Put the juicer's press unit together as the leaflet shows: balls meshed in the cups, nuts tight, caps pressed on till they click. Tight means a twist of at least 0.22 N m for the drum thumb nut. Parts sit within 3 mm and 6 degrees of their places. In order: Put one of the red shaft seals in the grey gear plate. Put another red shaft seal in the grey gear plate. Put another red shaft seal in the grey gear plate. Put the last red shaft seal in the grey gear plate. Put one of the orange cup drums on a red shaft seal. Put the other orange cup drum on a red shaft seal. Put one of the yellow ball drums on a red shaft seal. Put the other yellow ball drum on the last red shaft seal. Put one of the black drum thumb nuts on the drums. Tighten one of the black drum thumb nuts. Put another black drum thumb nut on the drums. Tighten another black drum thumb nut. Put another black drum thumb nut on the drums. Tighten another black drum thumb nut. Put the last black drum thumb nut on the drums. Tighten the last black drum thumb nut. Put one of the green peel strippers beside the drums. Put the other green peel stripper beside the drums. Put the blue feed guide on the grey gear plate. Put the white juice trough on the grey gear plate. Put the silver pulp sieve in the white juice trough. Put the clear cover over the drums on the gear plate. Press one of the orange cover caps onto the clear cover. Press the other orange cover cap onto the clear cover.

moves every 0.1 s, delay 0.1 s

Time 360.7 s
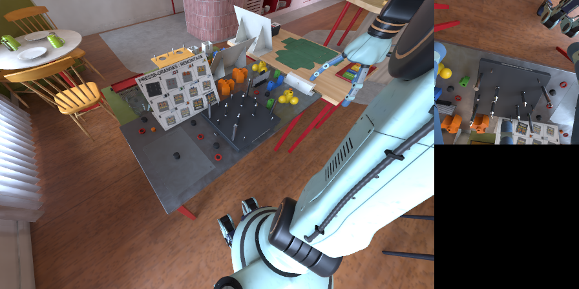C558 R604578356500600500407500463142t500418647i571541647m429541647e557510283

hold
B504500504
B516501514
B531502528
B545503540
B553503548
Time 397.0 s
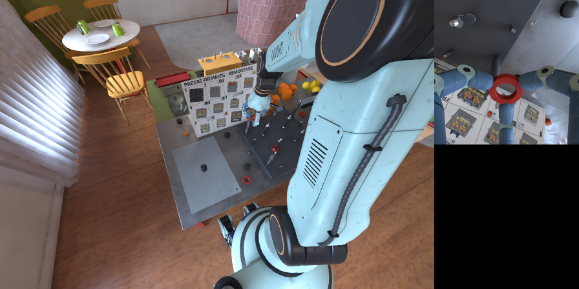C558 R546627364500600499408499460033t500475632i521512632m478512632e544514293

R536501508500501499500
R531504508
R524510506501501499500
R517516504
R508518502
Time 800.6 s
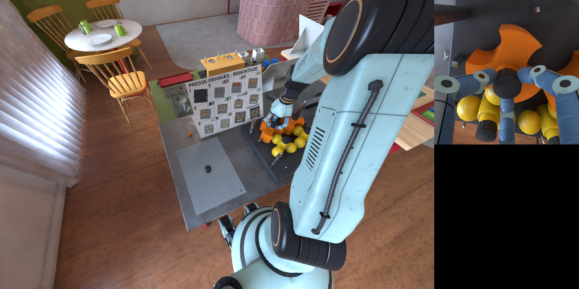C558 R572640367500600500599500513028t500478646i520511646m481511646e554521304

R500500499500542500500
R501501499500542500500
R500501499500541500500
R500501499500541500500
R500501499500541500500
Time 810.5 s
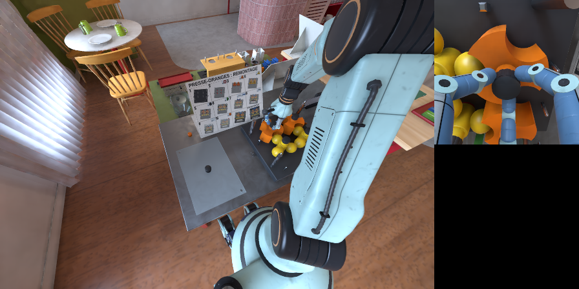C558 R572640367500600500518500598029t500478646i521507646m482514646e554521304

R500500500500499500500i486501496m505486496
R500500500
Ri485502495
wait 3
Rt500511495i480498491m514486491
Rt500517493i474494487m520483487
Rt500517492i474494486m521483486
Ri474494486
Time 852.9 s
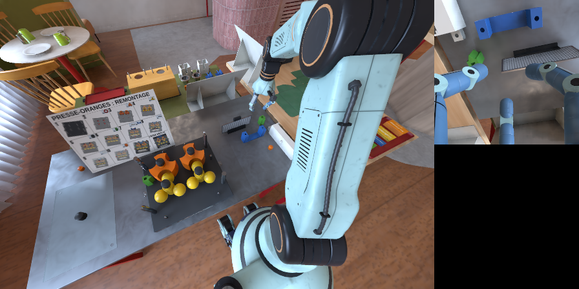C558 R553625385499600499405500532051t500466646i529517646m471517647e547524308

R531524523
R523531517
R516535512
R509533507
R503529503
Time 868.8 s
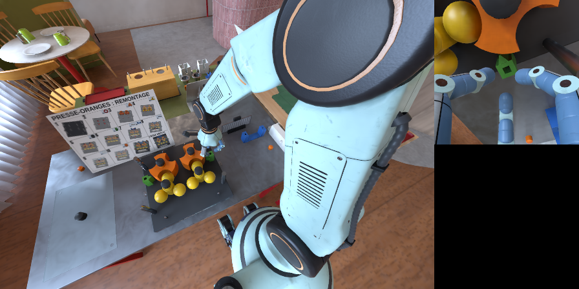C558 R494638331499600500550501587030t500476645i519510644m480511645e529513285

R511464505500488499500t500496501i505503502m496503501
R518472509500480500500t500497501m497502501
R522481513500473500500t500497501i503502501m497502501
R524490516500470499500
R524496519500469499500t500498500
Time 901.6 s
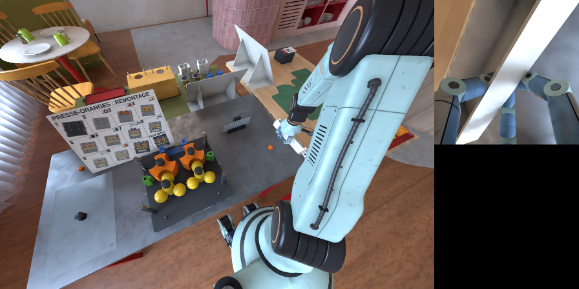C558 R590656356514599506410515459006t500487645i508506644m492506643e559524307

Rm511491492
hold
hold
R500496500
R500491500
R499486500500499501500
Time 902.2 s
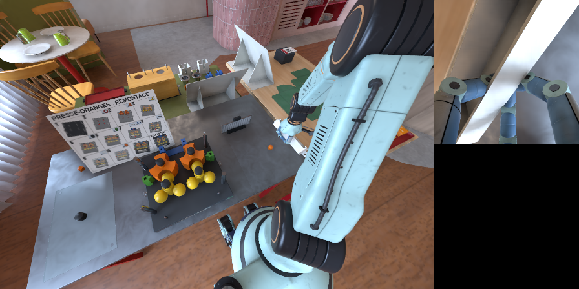C558 R590655356514599506410515459004t500488644i507506643m494506643e559523307

R498481501499499502500
R498478501499499502500
R497476500499498502500
R493472499498497503500
R488468498497496504500
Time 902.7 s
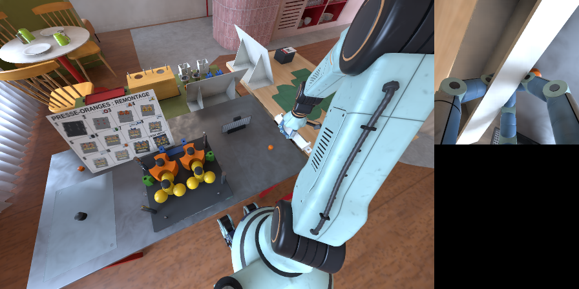C558 R588644356510599505411511456004t500488644i507506643m494506643e557519300

R484468498497494504500
R481471497497493504500
R479472497497493505500
R478472496497492505500
R477474495496491505500
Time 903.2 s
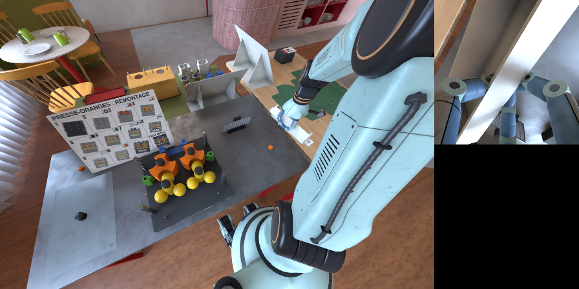C558 R578628355502600500416502446004t500489644i507506643m494506643e553513291

R475476495496490505500
R473481493496490504500
R472485490496489503500
R470490488495488503500
R469494488495488504500
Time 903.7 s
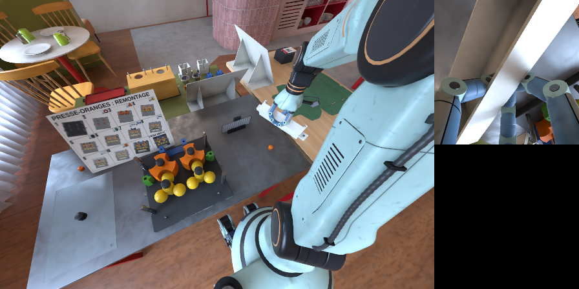C558 R564617351496600493428492431003t500489644i507506643m494506643e548510283

R469497489495488504500
R469498489495488503500
R468498488495488503500
R468498487495488504500
R470498487496488504500t500510496i490491493m510491493
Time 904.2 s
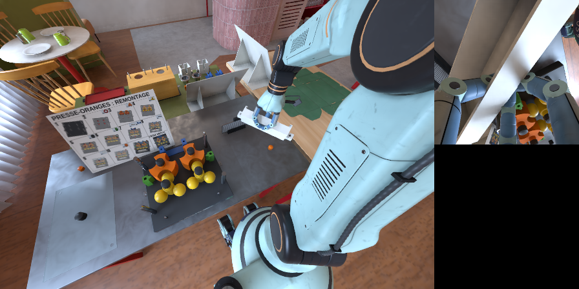C558 R546615344493598482447481417003t500489644i507506643m494506643e545509281

R470498486496488504500
R470498485496489503500
R471498483496489503500t500509496i491492494m509492494
R472498480495488503500t500507497i493493495m507493495
R474498479496489502500t500506497i495493496m505494496
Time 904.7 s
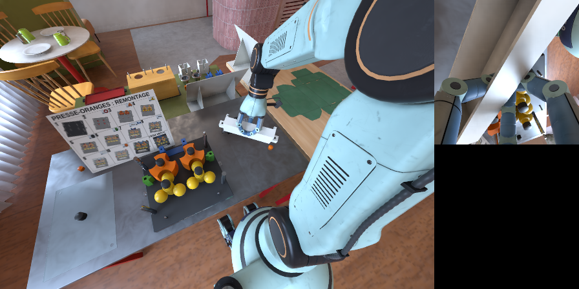C558 R530614335493596473468472410004t500489644i507506643m494506643e542509279

R474499477496490501500t500505498i496494497m504494497
R474500476496490501500t500504498i497495497m503495497
R474501475496490501500i498496498m502496498
R476500474497490501500t500503498
R476500474496490501500
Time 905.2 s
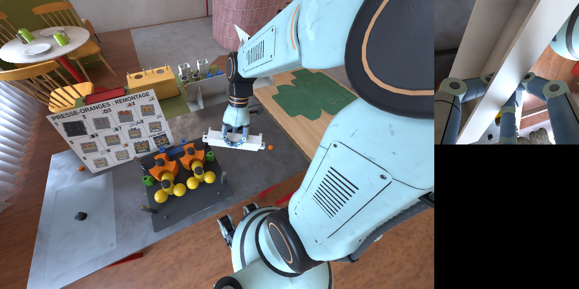C558 R515614322498594465487465407005t500488645i507507644m494507643e540508275

R476500474496490501500t500505499i497496498m503495498
R477500475496490501500t500507497i494494496m506494496
R477500474496491501500t500509497i492493495m507493495
R476500474496491501500t500507497i494494496m506494496
R476500474496491501500t500505498i496495497m504495497
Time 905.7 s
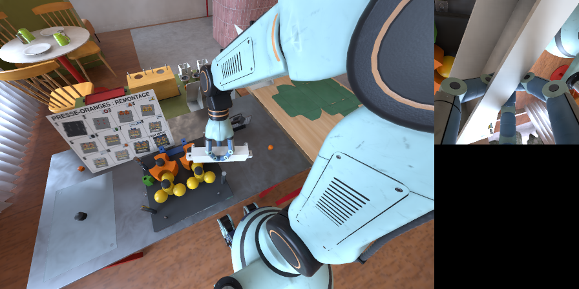C558 R502615307504591459505459409004t500488645i507506644m494506644e539508273

R478502474496491500500t500504498i498496498m502496498
R480503473497491500500t500502499i500497499m501497499
R481502471497492500500i500498499m500498499
R482502469497492500500t500502499i500498499
R482503470498492500500m500497499
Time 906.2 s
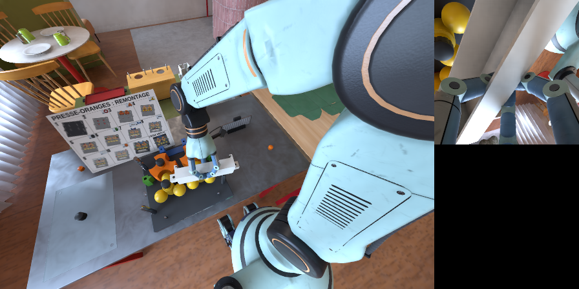C558 R491616292513588455520453414005t500487645i508507644m493507644e535508273

R483503471498493500500t500504498i498496498m502496498
R483504470497493500500t500506498i496495497m504495497
R484506471498493500500t500507497i494494496m506494496
R486514475498494499500t500507497
R489523482498496499500
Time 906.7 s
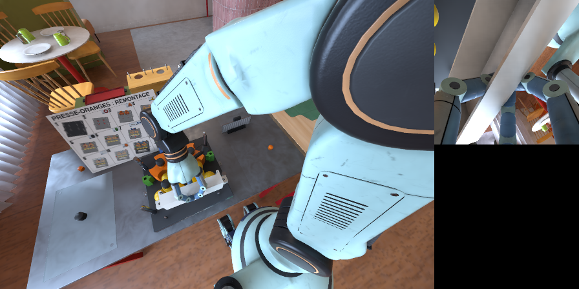C558 R482619276520587455532450419004t500488645i507506644m494506643e530509273

R492526491499498500500t500506498i496495497m504495497
R496525497t500505498i496496497
R499522499500500501500i497496498m503496498
R499519499t500504498m502496498
R499514500i498497498
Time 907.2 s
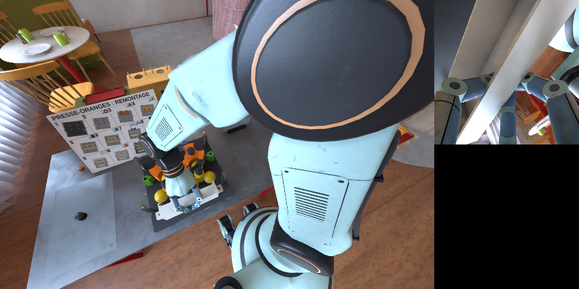C558 R479632272522586454534449421005t500488645i507506644m494506644e519513277

R499510500t500503499m501497499
Ri499497499
Rt500504498i498496498m502496498
hold
R500500500
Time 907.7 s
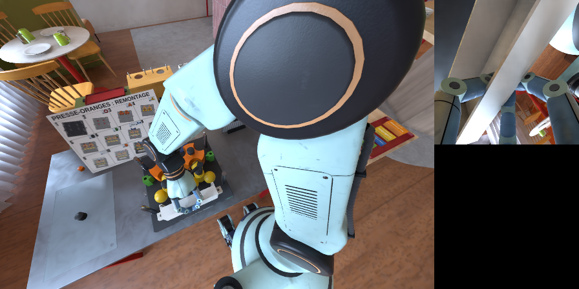C558 R478636272522586454534449421005t500487645i507506644m493506644e516515279

hold
R499501500t500506498i496495497m504495497
R499504500i495495496m505495496
R499507501500500499500t500507497
R499508501t500506498i496495497m504495497
R499507500500501499500t500505498
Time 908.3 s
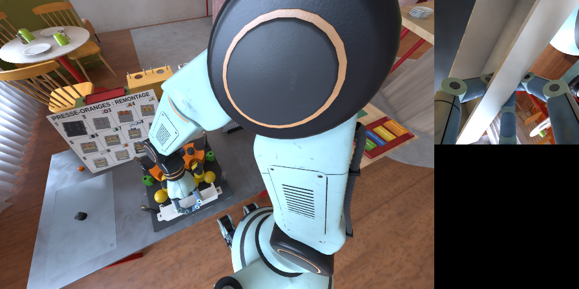C558 R478638272522586454534449421004t500488645i507506643m494506643e514516280

R499505500
Ri497496498m503496498
Rt500504498i498497498m502496498
hold
Rt500503499i499497499m501497499
R500500500i498497498
Rt500505498i497496498m503496498
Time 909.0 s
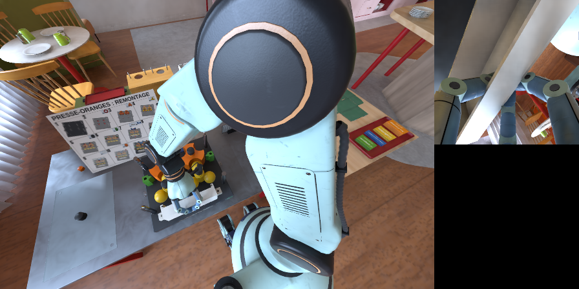C558 R478640272523586453532448421005t500487645i508507644m493506644e512517281

R500501500t500505498
Rt500504498i498496498m502496498
R500501500
Rt500503499i499497499m501497499
R501501500
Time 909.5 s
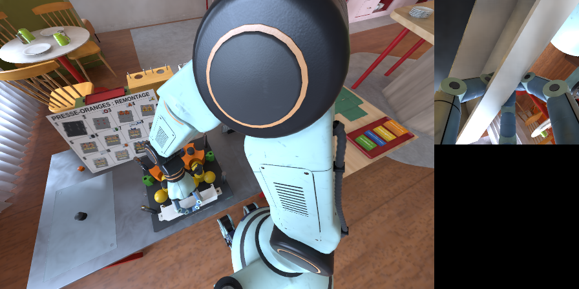C558 R478641272523585453532448421005t500487645i507506644m493506644e512518281

R501501500t500504498i498497498m502496498
R500501500t500504498
R500501500
R500502500
R500502500t500506498i496496497m504495497
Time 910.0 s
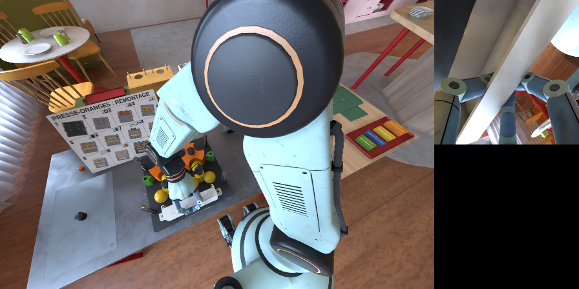C558 R478642272523585453532448421005t500487645i507506644m493506644e512518281

R500502500i495495497
R500502500
R500502500i496495497
R500502500t500505498i497496498m503496498
R500502500t500504498i498497498m502497498
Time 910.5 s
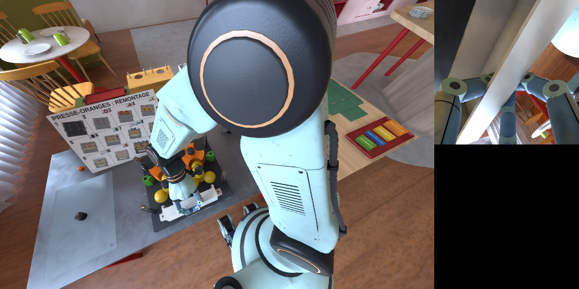C558 R478643272523586453532448421004t500488645i507506644m494506644e511519282

R500502500t500503499i499497499m501497499
R500502500i500498499m500497499
R500502500t500502499
R500503500
R500504501
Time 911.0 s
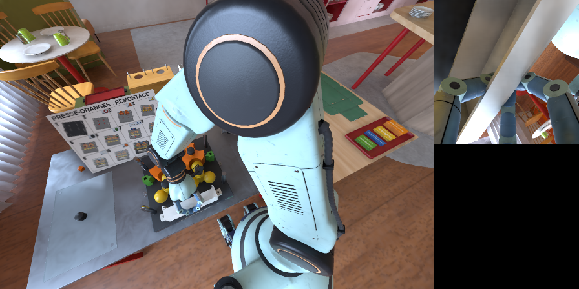C558 R478644272523585453532448421006t500487645i508507644m493506644e510519282

R500504501t500504498i498497498m502497498
R499503500t500506497i496496497m504495497
R500503500i495495497m505495497
R500504500t500507497i494494496m506494496
R500504500t500508497i493494496
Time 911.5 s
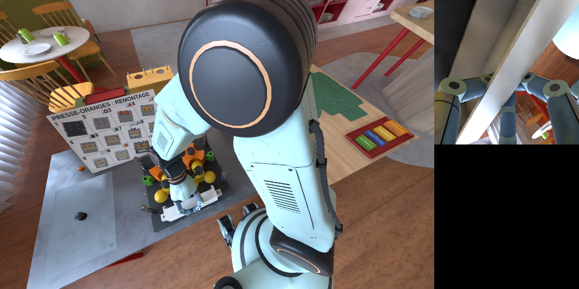C558 R478647272523586453532448421004t500488645i507506643m494506644e508520283

R500504500
R500504500t500507497i494495496
R499503500t500506498i496495497m504495497
R500502500t500504498i497496498m503496498
R500501500i499497498m501497498
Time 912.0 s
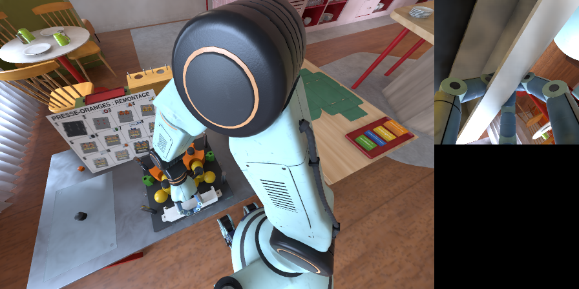C558 R478649272523585453532448421004t500488645i507506644m494506644e507522284

R500501500t500503499i500497499m500497499
R500501500t500502499i500498499m500498499
R500502500t500504498i498497498m502496498
R500502500t500505498i497496498m503496498
R500502500t500506498i496495497m504495497
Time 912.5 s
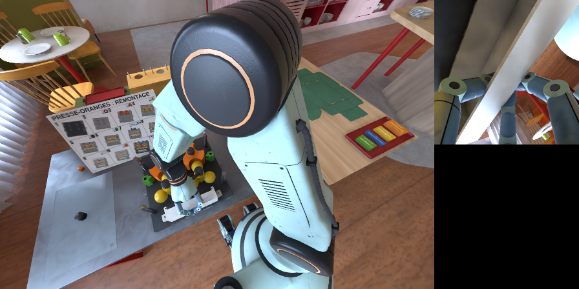C558 R478650272523586453532448421005t500487645i507507644m493506644e506522284

Rt500507497i494494496m505494496
R500502500t500506497
R500500500t500505498i496495497m504495497
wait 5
Rt500504498i497495498m503495498
Rt500498500i503499500m497499500
R501500499t500492501i510503502m490503502
Rt500489502i512504503m487505503
R500500500t500490502i512505503m487505503
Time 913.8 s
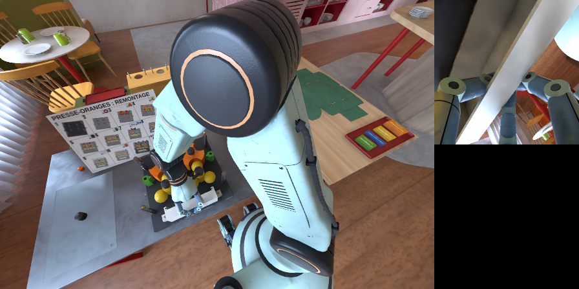C558 R478650272523586454532448421009t500486645i510507644m491507644e506522285

Rt500495501i506503502m493503502
hold
hold
R500499500t500490500i509505500m491505500
R500498501t500489500
R499496502t500492500
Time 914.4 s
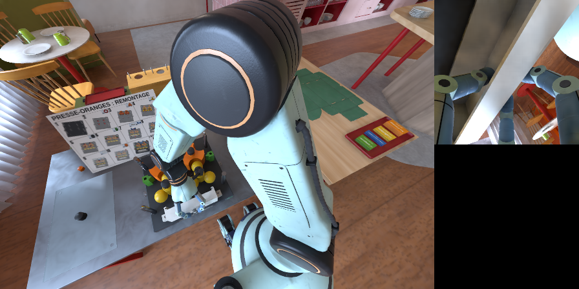C558 R478650272523586454532448421034t500475647i522512647m478513647e506522284

R498495503t500491500i509505500m492505500
R498495503t500494500
R498495503
R499495503
R499495502
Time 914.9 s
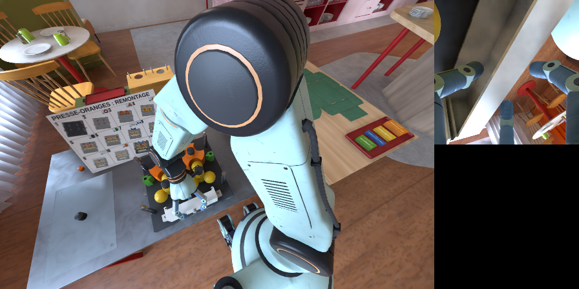C558 R477647273523586454532448421061t500461647i534519647m467519647e507521284

R499495502
R499495502
R499495502
R499495502
R498495503
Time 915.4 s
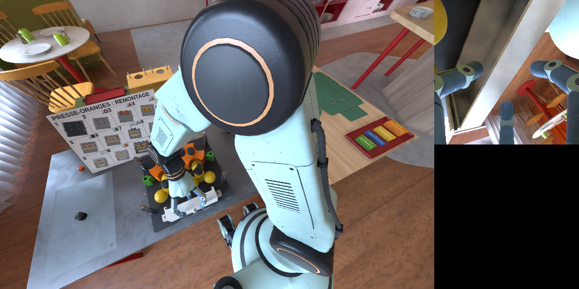C558 R477644274523586454532448421063t500461647i534520647m466520647e509520284

R498495503
R499495503
R499496502
R499496503
R499497503
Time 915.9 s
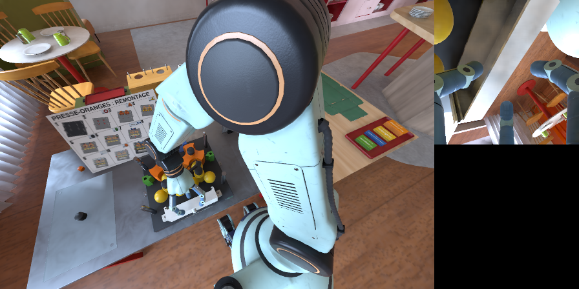C558 R476642276523586454532448421063t500461647i534520647m466520647e510519283

hold
hold
hold
hold
R500481507504504500500t500501500i499500500
R500463515508508500500i498499499m502499499
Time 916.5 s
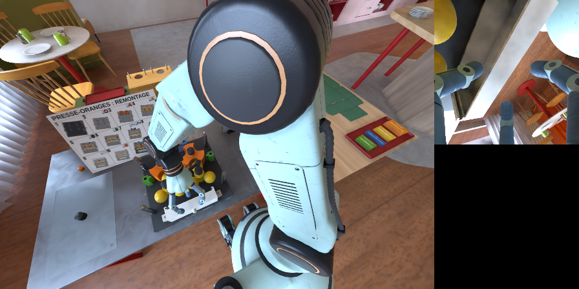C558 R476640277523586454532449420063t500461647i534520647m466520647e511519283

R502459518510510500500i498499500m501499500
R504462521510512500500t500501500i499499500m501499500
R507472524509513499500t500505499i495497499m505497499
R512481526508515498500t500501500i499499500m501499500
R516489528508516496500t500501500
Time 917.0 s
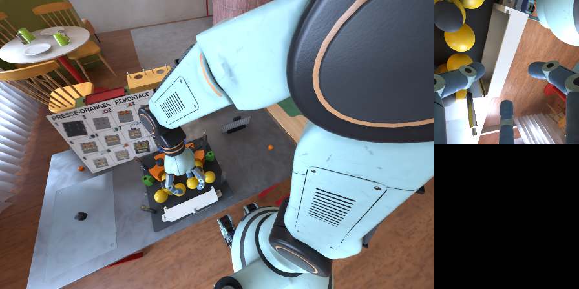C558 R478621289514593466512464407055t500464646i531518646m469518646e527510275

R518495528507517496500i501500500m499501500
R519498528507516496500
R519498528507516496500t500501500i499499500m502499500
R518498528507517497500i499500500m501500500
R518499528506517497500
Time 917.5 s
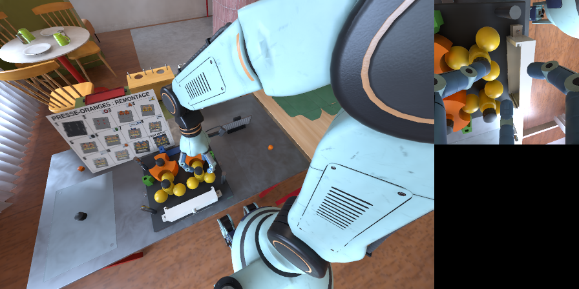C558 R488619304511596474480477405055t500464647i531517646m470518646e534508273

R519499529506517497500t500504499i495497499m505497499
R518499529506517498500t500501500i499500500m500499500
R518498528506517498500t500504499i495497499m505497499
R519498528506517498500t500500501i500500501m500500501
R518498529506517498500i501501501m499501501
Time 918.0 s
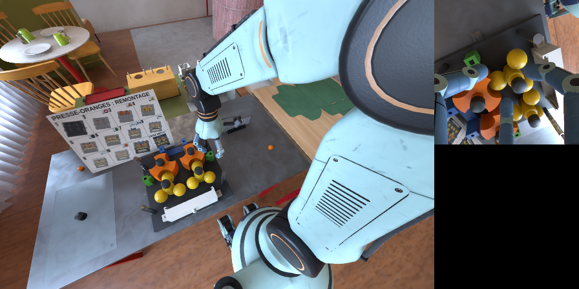C558 R498618320507598481449487415048t500467646i527516646m473516646e537508274

R519499530506517498500i502501501m498501501
R519501531506517499500
R520502533505518499500t500501500i499500500m501500500
R518503534504518499500
R516503536504518499500t500502499i498499499m502499499
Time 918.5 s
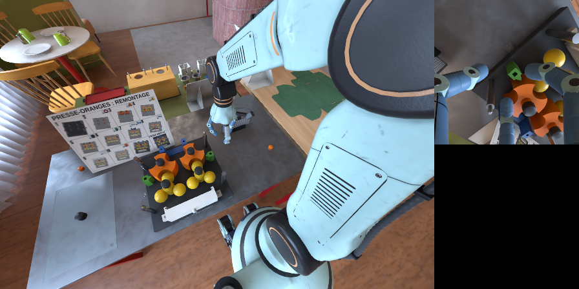C558 R509618338504599488423496436049t500467647i528516647m472516647e538509277

R514503537504517499500t500501500i499499500m500499500
R515504538504517499500t500502500i499499500m501499500
R515505538504518499500t500504499i495497499m506497499
R516505538503518500500t500501500i499500500m501500500
R516506538503518500500
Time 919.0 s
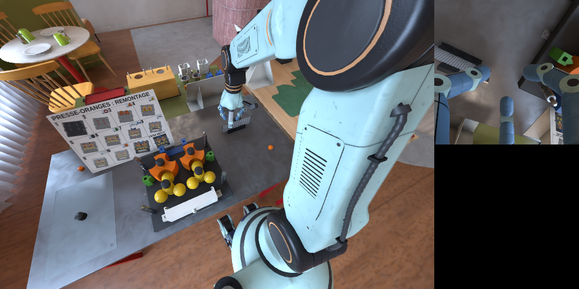C558 R518620358502600493406500466042t500471646i525515646m475515646e537513289

R515507538504518500500t500500501i500499500m500499500
R515507538503518500500i500500501m499500500
R516509536503517500500t500501500i499499500m501499500
R515519533503516500500
R512529527503514500500
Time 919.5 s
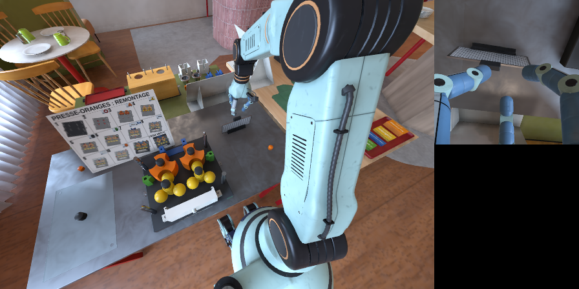C558 R527625379500600498400500499042t500471647i525514647m475514646e538521303

R508533517502509500500
R505531508501505500500
R503524502
R501517501501501500500
R500509500
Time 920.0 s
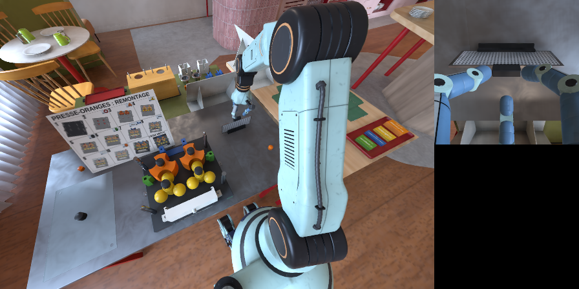C558 R530640386500600499401500512041t500471647i525514646m475514646e538529314

hold
hold
R500503500
R500506500t500501500i499499500m501500500
R500509500t500505498i495497498m505497498
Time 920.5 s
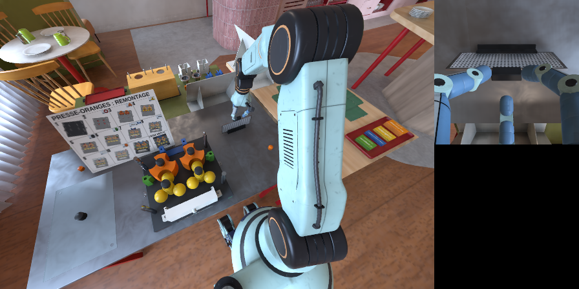C558 R530642386500600500401500512041t500471647i525514646m475514646e538530315

R500512499t500504500i497499500m503499500
R500514499t500508497i490494496m510494496
R500513500t500501501i499500501m501500501
R500510500t500506498i492495497m507496497
R500507500t500497501i503502502m497502502
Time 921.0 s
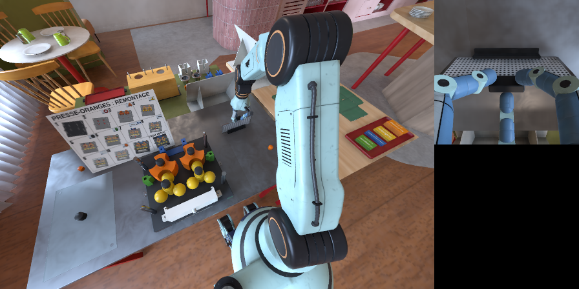C558 R530649386500600500401500512027t500477645i518511645m482511645e538533317

R500504500t500498501
hold
hold
hold
Rt500505500i497498500m503498500
hold
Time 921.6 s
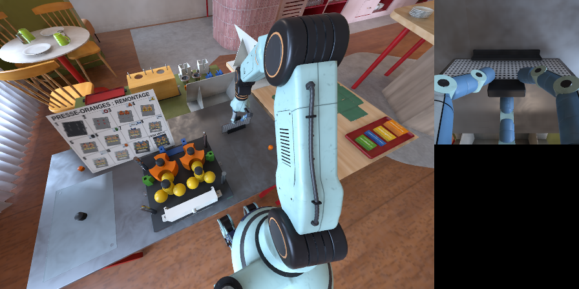C558 R530650386500600500401500512031t500476646i520512646m480512646e537533318

Ri497498500m503498500
Rt500506497i492495496m508495496
Rt500501500i499500500m500499500
Rt500507497i491495496m508495496
Rt500516493i481490489m519489489
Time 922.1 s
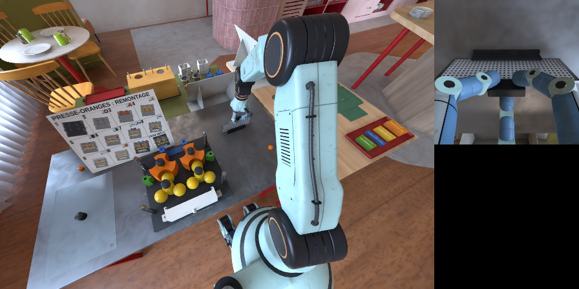C558 R530650386500600500401500512019t500482645i515508645m484509645e537533318

Rt500525485i471483477m530483477
Rt500521487i475487481m530483476
Rt500519489i480495488m532480474
Rt500516490i480493486m530480476
Rt500516491m528481479
Rt500515491i481495487m527482480
R500498500t500513493i484496490m525483482
